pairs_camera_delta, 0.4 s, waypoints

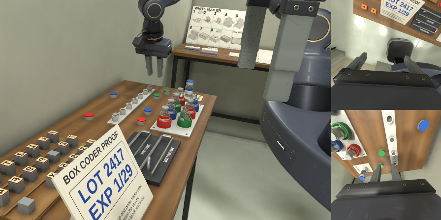R -36 -130 987, 3 80 60, -92 -21 33, 27. L 102 -43 308, -9 92 38, 4 -38 92, 110. Camera 353, 9 -92 -38

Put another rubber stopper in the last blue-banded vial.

R: position x=-25 y=+3 z=+38 rotation rx=+9.2 ry=+3.1 rz=-2.5 | L: position x=+0 y=+0 z=+0
